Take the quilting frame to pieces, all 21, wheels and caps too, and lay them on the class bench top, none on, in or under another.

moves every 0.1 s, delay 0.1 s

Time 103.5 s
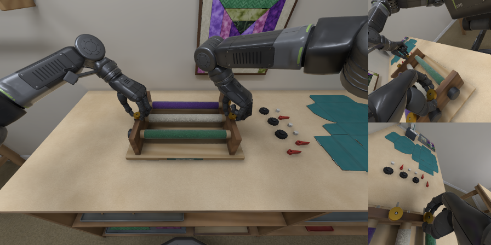C544 R543580344500600500591500459024t515526624i524564626m506566626r490540566l479539560e568514297 L458581344501600499405501530025t515474624i524434626m506434625r490460566l479461559e395546291 E500536

Rt503523492i498489496m499489495r500500497l501500497 Lt501484495i498507497m500508497r500500497l501499498
R500499499500498500500t503526491i498487496m499488495l501500497 L501498499500498501500t502476492i498511496m499512496
R501499499500480500500t503526490i498486495r500500497l501500497 L501498499501481501500t503476491i498511496r500500497l501500497
R501499498500458501500t502519494i498489496m500491496r500500497e516486489 L501498499501458501500t503475491i498513496m499512496r500500497l500500498
R501498498500446501500t501516495i498491497m500492497l500500498 L501498499501446500500m500511496r500500497l500500498
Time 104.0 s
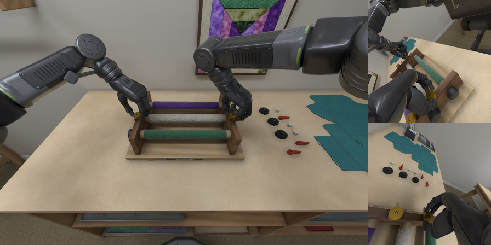C544 R543581344501600500594500467020t516529624i525563625m505565625r490540563l479539556e569513296 L458581344500600500403500522021t515472624i524436625m506436624r490460563l479460557e394546290 E500536

R502498498500446500500t500519494i497489497m500491497r500500497l500500498 L501498499500446500500t502474491r500500497l500500498
R502499499500449500500t499522492i497488496m500490496l500500498e532493484 L501498500500449500500m500512495r500500497l501499498e482484478
R502499499500451500500t499525490i497486495m500489495r500501497l500501498 L501499500500450500500l500499498
R502499499500453500500t499525491l500501498 L501499499501452500500r500499497l500499498
R502499499500454500500e540505481 L501499499500453500500
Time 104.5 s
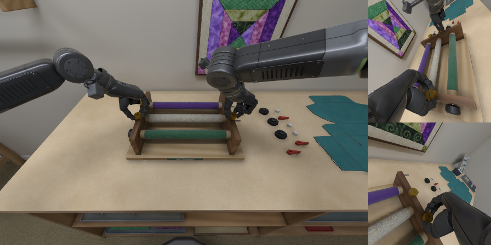C544 R543581344500600500584500555020t517529624i524563625m505564625r490540559l479540553e585508289 L458581345500600500423500436020t515471624i524436625m506436625r490460559l479460554e382540278 E500536

R502498499500453500500r500501499l500501499 L501499500500453500500l500499498e509479505
R502498499500452500500 L501499500500451501500r499499499
R502499499500449501500e543519477 L500498500500449501500
R502499499500447501500t498525491r499501499l500501499 L500498500500446500500e533480524
R502499499501450501500 L500498500501449500500r500498499
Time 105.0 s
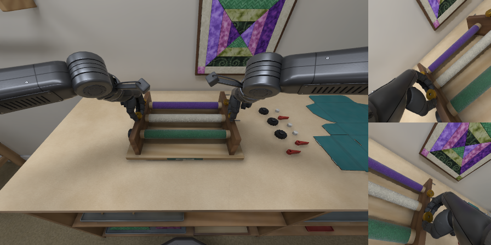C544 R542581344500600499505501600020t517529624i524563625m505564624r490541557l478541552e608515276 L458581344500600500505500400020t515471624i524436625m506436625r490458557l478458551e390529284 E500536

R502499500501454501500 L500498499500454501500
R502498500500457501500 L500498499500457501500
R502498500500458500500e515534502 L500498499500457500500t502478492i498511496m500510496e537492519
R502498501500458500500e510544509 L500498499500458500500t501482494i499509497m500508497e538484515
R502498501500456501500e503549515 L500499499500456500500e543472509
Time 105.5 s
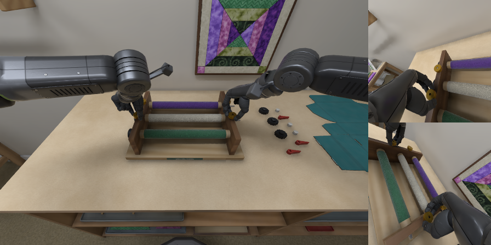C544 R542581344501600500432501574020t516529624i524563625m505564624r490542556l478542551e617531275 L458581345500600500575500434020t515471624i524436625m506436625r490457556l478458551e408524294 E500536

R502498501500452501500e492550523 L499499498500452500500e549467505
R502499501500447501500 L499498498500447500500e550474505
R501499501500443501500e470524533 L499498499500443500500t502481494i498510497m500509496e544492509
R500498501500444501500t498518494i498489497m500491497r500501500 L499498499500445500500t501484495i498508498m500508497
R500498501499463501500t499506498i499496499m500497499 L500497498500464500500t500495499i499503499m500503499
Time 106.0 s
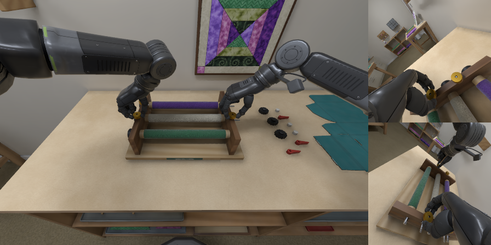C544 R542581344500600500400500492020t516530624i524564625m505565625r490542556l478542551e607547289 L457581345500600500598500520021t515471624i525436625m506435625r490457556l478458551e429515298 E500536

R500498501499489500500t500499500i500500499m500500499r500499500 L500497498500489500500t500501500i500499500m500499500
R500498500500521499500t499498500i500501500m500501500r500499500 L500498498500521499500t500501500i500499500m500499500e494492495
R500499499500545499500t499498500i500501500m500502500 L500499498500546499500t500502500i500498500m500498500
R501499498500555500500t499498500i499501500m500502500e532493470 L499499498500556500500t500502500i500498500m500498500
R500499499500554501500t500496500i499504500m500504500r500500501l500499501e526485472 L499499499500554500500t500504500i500496500m500496500
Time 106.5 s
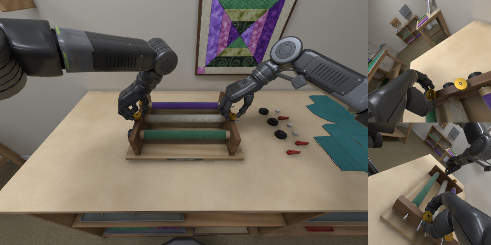C544 R543581344501600500400501500025t516527624i524567626m505567625r490542556l478542551e610547286 L458581344500600500599500511025t515473624i525434625m506433625r490457556l478458551e427513296 E500536

R499499500500552501500i499504499m501505500r500498503 L499499500500550500500m500498500e469492484
R499499500500549501500i500504499r500499506l501498505 L499499500500547500500m500499500r500502502l500501501
R499499499501548500500i500501500m501500501r500499504l501499503 L499499499500547500500r500501503l501503503
R499499499501548500500r500500503l501499506e496483500 L499500499500547499500i499499500m500499500r500502507l501502505e459506481
R498498499500549500500r500500502 L499500499500549499500r500500505l500501503
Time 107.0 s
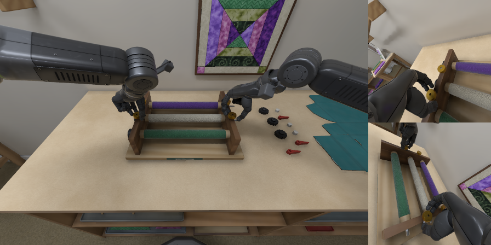C544 R543581344500600499437501578034t516523624i524572625m506572625r490540561l478540555e618539276 L458580345500600500571500430032t515477624i525430625m506430625r490458558l478460552e410510288 E500536

R498498499500551500500r500500502l500499504e481479516 L499499498500550499500r500501502l500500502
R499499500500553500500t499500501r500500502l500500502 L499499499500552499500r500500502l500500502
R499499500500554499500r500500502e466480526 L499499499500553499500e463522479
R499500499500550499500r500500502 L499500499500549499500r500500502
R500499500500545499500r500500502l501500500 L499499500500544499500r500500502l501500502
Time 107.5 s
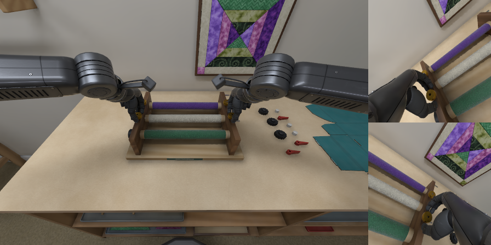C544 R543581344499600500521500598033t515523625i523571625m506571626r490540564l478539559e609530284 L458581345500600499489499401033t515477624i524429625m506429625r490459563l478461557e389518278 E500536

R501498499500543499500e464490522 L500498500500542499500
R501499498499543500500e463489520 L500499500500542499500e489529502
R500499498499543500500e460479515 L501498499500543499500r500501501l500500501e493538511
R500500499499545500500e455470510 L500500499500545500500e501547518
R500499500499550499500e449466506 L500499499500551500500e512550526
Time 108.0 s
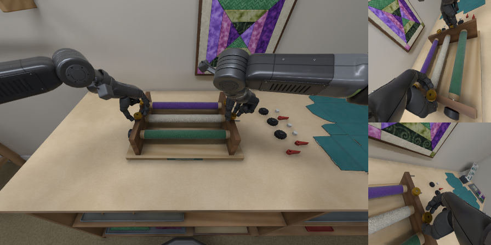C544 R543581344499600500587500549033t515523625i523571625m506570626r490540566l479539559e587520294 L458580345500600500419500441033t515477624i524429625m506429625r490459566l479461559e383537279 E500536

R501498499500554499500t500506500i500495500m500495500e450477507 L499500499500555500500t500496500i500504500m500504500
R501498499500558500500m500494500e455491509 L500500499499559500500i500505500m500505500
R501498499500552500500t500506500i500495500m500494500e466500508 L502497499500552499500t500496500i500505500
R501499499500530500500t500501500i500495500m500495500 L503498498500531499500t500497500i500501500m501500500
R501499498500510500500t502509497i500496499m500495498r500500499 L502498498500511500500t500497500i500499500
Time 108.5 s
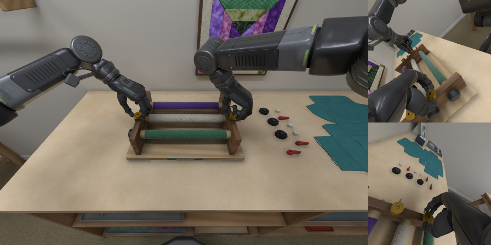C544 R543580344500600500594500467024t514527625i523566625m506566626r490540566l479539559e570513297 L458581344500600500402500522025t515474624i524433625m506433625r490460566l479461560e394546290 E500536

Rt503521493i499492497m499490495r500500497l500500498 Lt501493499i499504499m500504499r500500499l500500499
Rt503525491i499491496m499488494 Lt502482495i499510498m499510497r500500497l500500498
Rt502523492i499492497m499490495r500500497l501500497 Lt503473490i498514496m499514495l501500497
R501498499500498500500m500490496r500500497 L501498499500498501500t503473490r500500497
R502498499500480500500t501520494l501501498 L501499499500480501500t503472490i498514496m500513495r500500497l501499497
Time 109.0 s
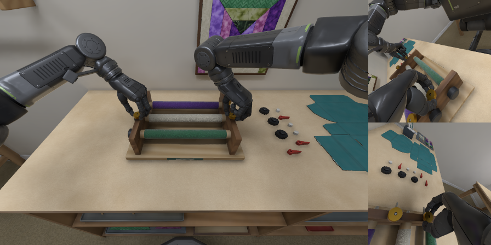C544 R543580344500600500591500459020t515529624i524564625m506565625r490540563l479539557e568514297 L458580344501600500405501531021t515472624i523436625m506436625r490460564l479461558e396546291 E500536

R502498498500458500500t501519494i498492498m500490496r500500497l500500498 L501499499501458501500t503473490r500500497
R502498498500447500500t501521493l500500498e525485485 L501499499501447501500r500500497l500500498
R502498499500446500500t501524491i498490497m500489495r500501497l500500498 L501499499501446500500r500500497l500500498e473487472
R502498499500449500500t501527490i498488496m500487495l500501498 L501499499500448500500
R502498499500450500500t501528489r500501498l500501498e537495482 L501499499500450500500r500499498l500499498
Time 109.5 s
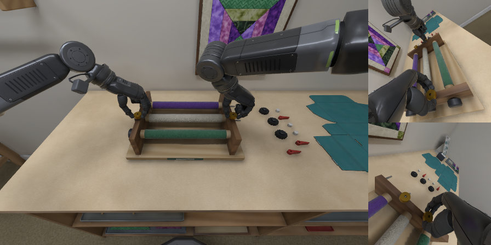C544 R543581344500600500598500522021t516529624i524564625m506565625r490540559l479540554e577509292 L458580344499600500405499468020t514471624i524437625m507436625r490460559l479460554e385544282 E500536

R502498499500452501500r500501498l500501498 L501499499500452500500
R502498499500453501500 L501499499501453500500
R502498500501453500500e541508479 L501499499501453501500i498513495r499499499l500499499e509479505
R502498500501451500500r499502499l500501499 L501499499500451501500
R502498500500448501500 L500499499500448501500e526477519
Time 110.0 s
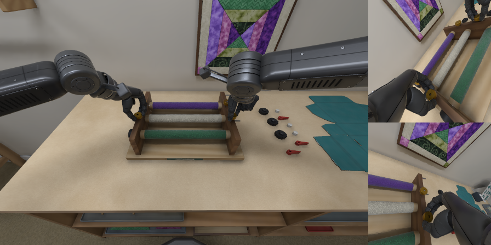C544 R542581344500600499548500588020t516529624i524564625m506565625r490541557l478541551e596510283 L458581345501600500462500408020t514471624i524437625m507436625r490459557l478459552e383535278 E500536

R502499500500446501500 L500499500500446501500t505473490r500499499
R502498500501450501500t500527489e532523482 L500499500500450501500
R501498500501454501500 L500499499499453501500
R501498500501456501500 L500499499499456501500
R501498500500457501500e515536502 L500499499499457501500e537492520
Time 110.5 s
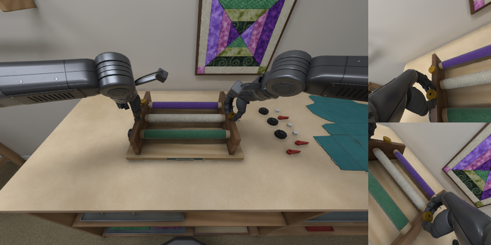C544 R542581344501600499457501590020t516529624i524564625m506565625r490543556l478542551e615523273 L458581345501600500553500415020t514471624i524437625m507436625r490458556l478459551e400526291 E500536

R501498501500457501500e509545510 L500499499499457501500e539480514
R501498501500455501500e502550517 L500499499499454501500e545469509
R500498500501450500500e491549524 L500499499500450501500e551467506
R501498500500446500500t499527490m500487494 L500499499500446500500e549478506
R500498500500442501500 L500498499500442500500e544494509
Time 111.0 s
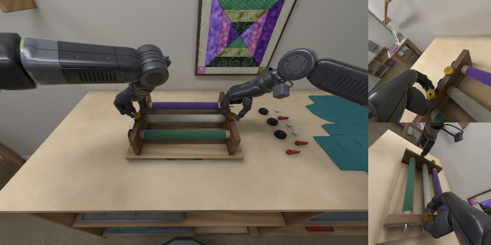C544 R542581344501600500408501540020t516529624i524564625m506565625r490543556l478542551e616541280 L457581345500600500596500471020t515471624i524436625m507436625r490458556l478459551e418516295 E500536

R500498500500445501500t499519494i499491498m500490496 L500498499500446500500t503481494i498510497m499510496
R499498500500464501500t500505499i499497499m499496499 L500498498500465500500t501494499i500503499m500503499
R499497500499491500500t501499500i499500500m499500500 L500497498500492500500t500501500i500499500m500499500
R500498499500523499500t500499500i499501500m500501500 L500498498500524499500t500501500i500499500e492491494
R500499499500547499500t500499500i500502500m500502500 L500499499500547499500t500502500i500498500m500498500
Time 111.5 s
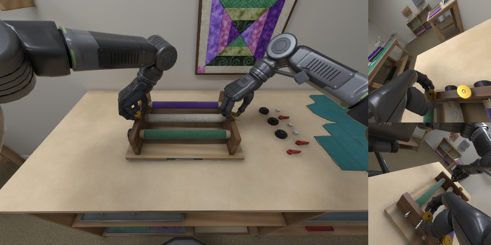C544 R543580344500600500404500472023t516528624i524565625m506566626r490543556l478542551e605546290 L458580344500600500592500539023t514472624i524435625m507434625r490458556l478459551e430516298 E500536

R500499498500555500500t500498500i500502500m500502500 L500499498500555500500t500502500i500498500m500498500
R500499499501554501500t500495500i500504500m500504500r500499502l500499501e525490473 L499499499500554500500t500505500i500495500m500496500r500501502l500501501e470490485
R499499500501551501500i500505500r500498504l500498504 L499500500500550500500t500504500i499495500r500500504
R499499500501549501500i500503500r500499503l501498506 L499499500500548500500i499497500r500501503l501502505
R498499499500547500500r500499506l501499503 L499499499500547500500r500501506l501501504e461501482
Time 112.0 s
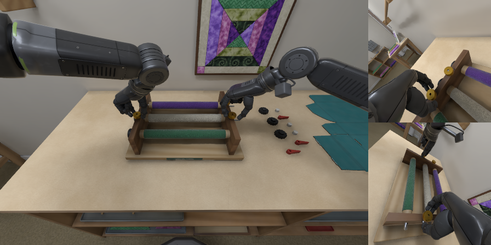C544 R543580344501600500416501555032t515524624i524571625m506571626r490542558l478541552e617542278 L457580345500600500589500455032t514477624i524430625m507430626r490458558l478459552e417510291 E500536

R498498499500547500500i500499500m500499499l501500502e495480501 L499499498500547499500t501500500i500501500
R498498499500549500500r500500504l500500502 L499499498500548499500r500501505l500500502
R499499499500551500500i500499500r500500502e481479515 L499500499500550499500r500500502e457517479
R499499500500554500500r500500502l500500502 L498500499500553500500r500500502l500500502
R499498500501553500500 L499499499500552500500
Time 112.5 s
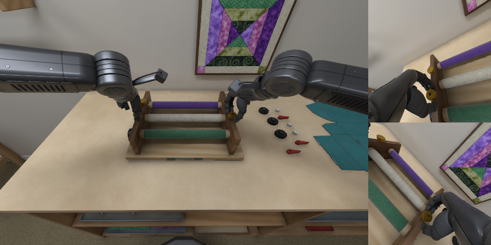C544 R543580344500600499485501599033t515523624i524571625m506570625r490541564l478540557e615533279 L458580345500600500524500403034t515478624i523429625m507429626r490460565l478461557e397514281 E500536

R499499499500548499500r500500502l501500501e464485526 L499499499500547499500l500500502e473521485
R500499499500545499500 L499499500500543499500
R501499499499543499500 L500499500500542499500
R500500498499543500500l500499501e462485518 L500499500499542499500e489534505
R500500499499542500500e459472512 L500499500499542499500e493544512
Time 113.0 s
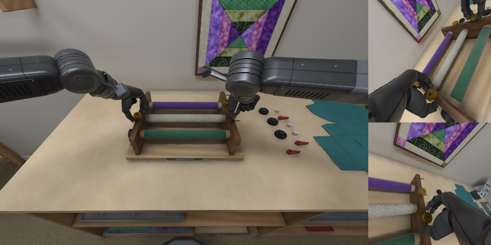C544 R543580344500600501564500577033t515523624i524571625m506570625r490541566l479540559e599527291 L458580345499600500444500417034t515478624i523429625m507429626r490460566l478461559e384525275 E500536

R500499499499546499500e452464507 L500499499500546500500l501500500e502551519
R500499499499551500500e450471507 L500499498500551500500e513546525
R500498499500555500500t500505500i500495500m500496500e453485509 L500500499500556500500t500495500i500505500m500506500
R501498499500558500500e456494510 L501499500500559499500
R502499499500550500500i500495500m500496500 L503498499500551499500t500495500i500505500m500506500
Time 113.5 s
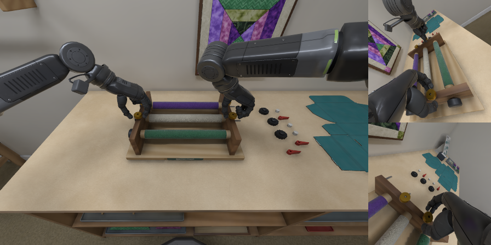C544 R543580344500600500600500503031t515523624i524570625m506570625r490541566l478539560e577514295 L458581345499600500401499485032t515477624i524430625m507430626r490460566l479461559e387545284 E500536

R501498499500527500500t500504500i500495500m500496500 L503497498500528500500t500496500i500501500m500501500
Ri500499500m500499500 Lt500496499i500502499m500503499
R500499497500500500500t501514496i499495498m500495498r500500498l501501498 L500498498500501501500t501485496i499507498m499507497r500500498l500500499
R500499498t502524492i498490497m499490496r500500497 Lt502475492i499512497m499512495r500500497l500500497
Rt502527490i498488496m499488495l501501497 Lt503473490i498513496m499514494
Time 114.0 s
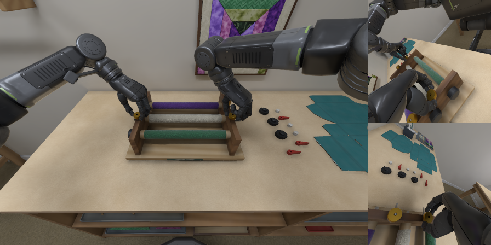C544 R543580344500600500591500459023t516528625i524565625m506566625r490541566l478539559e569515297 L458581344500600500405500531023t515473624i523435625m506435626r490460566l479461559e396546292 E500536

R501499498500497500500t501527490i498486496m499487495r500500497 L501498499500497500500t503473490i498513496m500515494r500500497l501500497
R501498498500478500500m500487495r500500497l500500498e505491494 L501498499501478501500t503473490i498514496r500500497
R502498498500456500500r500500497l500500498 L501498499501456501500l501499498
R501497498500445500500r500500497l500500498 L501497498501445500500t502475491i498512496m499513495r500500497l500500498
R501497498500446500500e530488483 L501497499500446500500t503474490m498514494l500500498e474485472
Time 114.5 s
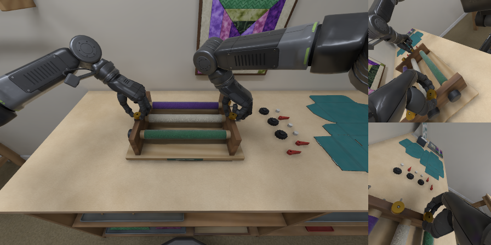C544 R543580344500600500599500486020t516529624i524563625m506565625r490541561l479540555e572511295 L458580344499600500400499503020t515472624i524437625m507436625r490460561l479460555e390546287 E500536

R502497499500449500500t500527490r500501497l500501498 L501497499500449500500t504473490i498513496m498515494r500499497l500500498
R502497499500451500500 L501497499501451500500l500499498
R502497499500452500500e539500481 L501497499501452500500r500499498e497482490
R502496499500452500500r500501498l500501498 L501496499500452500500
R502496499501452501500 L501496499500452500500i497514495r499499499l500499499e511478506
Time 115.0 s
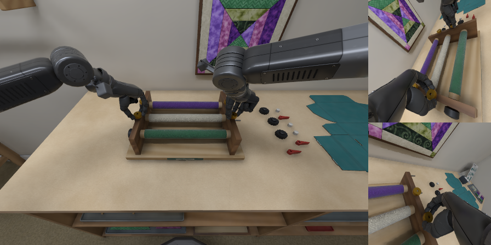C544 R543580344500600499573500568020t516529624i524563625m506565625r490541558l478541553e589508286 L458580344500600500435500424020t515471624i525436625m505437625r490459558l479459552e381538277 E500536

R502496499501452501500 L502496499500452501500e517478512
R502496499501448501500 L501496499501448501500e527475519
R502496499500446500500 L501496499501446501500r500499499
R502496499501450501500 L501495499500450501500
R502496500501454501500e522521488 L501495499500454501500
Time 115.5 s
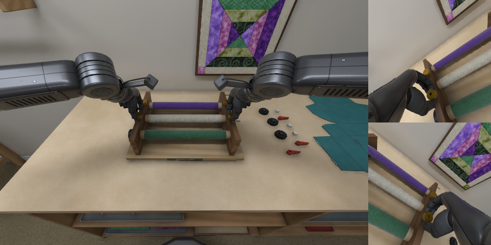C544 R542581344501600499494501600020t516529624i524563625m506565625r490542556l478542551e609516276 L458581345501600500517500401020t515471624i524437625m505437625r490458556l478458551e390528283 E500536

R502495500501457501500e517524494 L501495499500456501500e538489522
R501496500501457501500e513536503 L500497499499457501500e539488520
R501496501501456501500t499527490r500501499e509546511 L500499499499456501500e543480515
R501498501500454500500e500550518 L500500499499454501500e547471509
R501499501500450500500e489550526 L500499499499450501500e551471506
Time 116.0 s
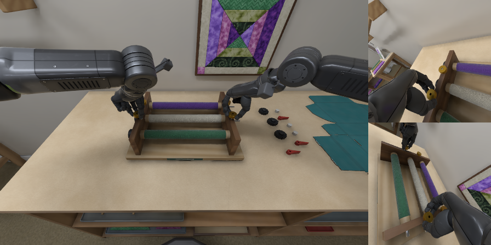C544 R542579344501600500426501567020t515529624i524563625m506565625r490542556l478542551e617532275 L458579345501600500581500442020t515471624i524436625m505437625r490458556l478458551e409521293 E500536

R501499501500445501500 L500497500500445500500e550482508
R501500500500442501500 L500499499500442500500e544496510
R500498501500447501500 L500498499500448500500
R499498500500466501500 L500498499500467500500
R499498500500487500500
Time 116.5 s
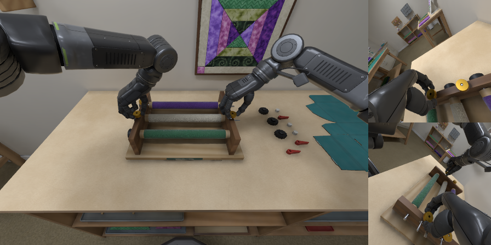C544 R542579344500600500403500474020t514530624i524563625m506566625r490543556l478542551e604546290 L458579345500600500593500537020t516471624i524436625m505437625r490458556l478458551e431515298 E500536

L500499498500499500500
L500499499
Rt503526490m500486494 Li497515494m501513494r500499500
hold
R500496500 L499496499
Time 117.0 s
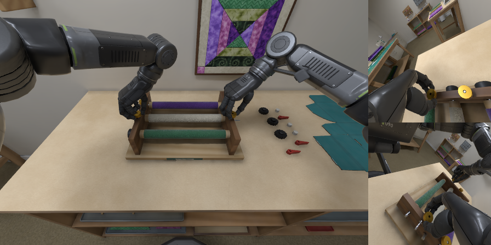C544 R542579344500600500405500469020t514530624i524563625m506566625r490543556l478542551e604546291 L458579344500600500591500541020t516471624i524436625m505437625r490457556l478458551e431515298 E500536

R500493500 L499493499
R500488500 L499489499
R499486500 L499487499
R501481503500503500500 L498481503500504500500e505491496
R503476507500508500500 L496475508500510500500
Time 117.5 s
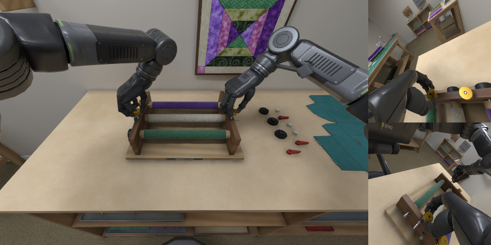C544 R543575344500600500405500470020t514530624i524563625m507566625r490543556l478542551e603544291 L458575344500600500592500540020t516472624i524436625m507437625r490457556l478458551e431512296 E500536

R508477518500518500500t504526490m499485494 L491477518500523500500
R512487530500530500500 L485489529500536500500
R517496541500539500500 L481497540500547500500e483499496
R520500546500544500500 L480501544500551499500e476501495
R522500548501547499500 L479501545501554499500e468504494
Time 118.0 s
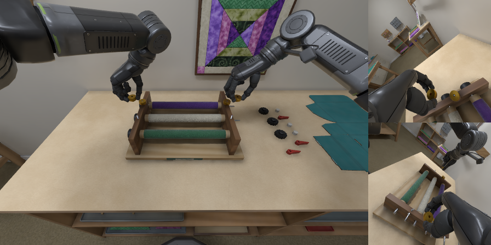C544 R549569358500600499401500515020t514530624i524563625m506566625r490543556l478542551e603540290 L452569359500600499599500486020t516472624i524436625m507437625r490457556l478458551e426510294 E500536

R521501548501547499500 L479502544501554500500e465510495
R521501549501547499500 L479501544501554500500e465515496
R520501549501547500500 L480502544501553499500e468521498
R519505545501544500500 L480503543501550499500e473527501
R516511538501537499500t505526490i497487495 L482504538502545499500e483528506
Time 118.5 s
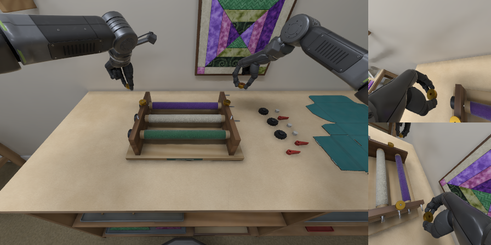C544 R560570383499600499444501583020t514530624i524563625m506566625r490543556l478542551e598536293 L442570381500600498548499412020t516472624i524436625m507437625r490457556l478458551e410518293 E500536

R515517533501532499500 L484509534502541499500
R512533525502525499500 L487526529501536499500
R508549516501517499500 L489545524501529499500
R504561507e497525504 L494562514501518499500
R501559502e499525503 L498566505
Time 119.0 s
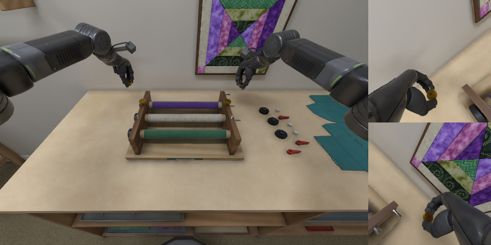C544 R566583396500600499483501599020t516529624i523563625m506565625r490543556l478542551e593540297 L436580396500600499491499400020t516472624i524436625m507437625r490457556l478458551e409533297 E500536

R500553498501500500500e500524502 L500563498501501500500
R500542497 L500550497
R500526498 L500532498
R500514498t501519494i499491497m500490496 L500517499t501480494i498511497m499509497
R500504499t500506499i500497499m500497499 Lt500494499i499503499m500503499
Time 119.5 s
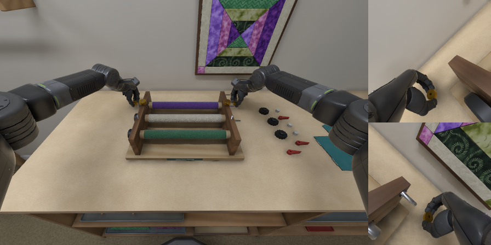C544 R566608397500600500485500599020t517529624i523564625m506565625r490543556l478542551e593551298 L435608397500600500485499401020t516472624i524436625m507437625r490457556l478458551e408547299 E500536

Rt500499500i500501500m500501500 Lt500501500i500499500m500499500
Rt500499500i499501500m500501500 Lt500501500i500499500m501499500
Rt500499500i499502500m500502500 Lt500501500i500498500m500498500
Rt500498500i500502500m500502500 Lt500502500i500498500m500498500
Rt500494500i500506500m500506500r500499502l500499501 Lt500505500i500493500m500493500r500501502l500501501
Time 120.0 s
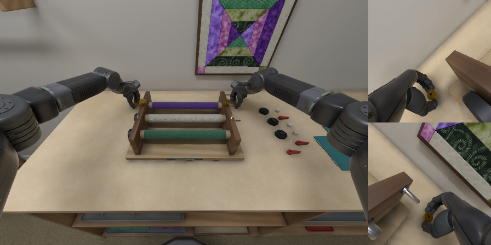C544 R566609397500600500485500599025t516527625i523566625m506567625r490543556l478542551e593551298 L435609398500600500485500401026t516475625i524434625m507434626r490457556l478458551e408548299 E500536

Rt499494500m500505500r500498504l500498504 Lt500505499i500494500r500502503l500501504
Rt499496500m500503500l501497504 Lt500503499i499497500r500503504l500501503
Rt499499500r500499506l501499505 Lr500501506l501501505
Lt500499500r500500504l500500503
Rr500500504l500500503 Lr500500504l500500503
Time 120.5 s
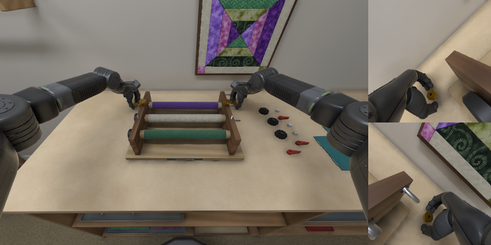C544 R566610397500600500485500599036t515521625i523572625m506572625r490541562l479539556e593551298 L435609398500600500485500401036t516479624i523429625m507428626r490460562l478460556e408548299 E500536

Li500499500
Rr500500502l500500502 Lr500500502l500500502
Lr500500502
Lt499500500l501500501
Rr500500501 Ll501501501
R500496499 L500497498
R500487499 L500490498
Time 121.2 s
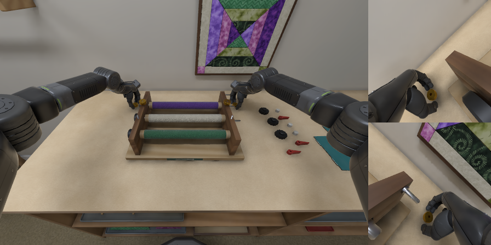C544 R566609397500600500485500599036t515521625i523572625m506572625r490541566l478539559e593551298 L435609397500600500485500401035t515478624i523428625m507428626r490460566l479461559e408548299 E500536

R499474499500502500500 L500479498500501500500
R499454498500508500500 L500462499500504500500e502484498
R499438497500516500500 L500448499500509500500e505480500
R498429496500524500500 L500438498500514500500
R495433492500530500500e482458501 L502438495500519500500
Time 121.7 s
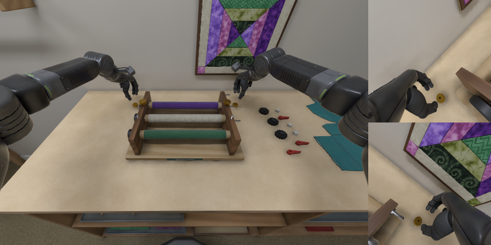C544 R566590397500600500500500600036t515521625i523572625m506572625r490541566l478539559e593543297 L435593398500600500477500403035t515478624i523428625m507428626r490460566l479461560e408542298 E500536

R488447485500538499500 L508444488500526500500
R483464476499545499500t500499500i500502500m500501500 L513454480500533500500t500502500i500498500m499498499
R476481468499550500500 L521470470500540500500
R474492463500552500500e463484508 L526484462500545499500
R471499460500554499500e456490510 L530494456499548500500e501504501
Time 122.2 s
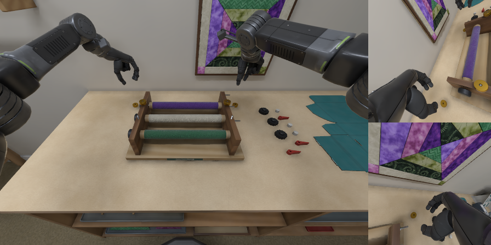C544 R558570387499600500567501574038t515521625i523573625m506573625r490541566l478539559e583525298 L441570389500600500430500429039t515480624i523426625m506426625r490460566l479461560e410536298 E500536

R471500460499554499500t500499500e452497511 L530499455499548500500e505503502
R472501461499552500500e453505512 L531502456499546500500
R475505463498549500500e457511510 L529506459499542500500
R481511472498536500500e469511507 L521511471499530500500
R489516483498522500500e481510504 L512513483499517500500
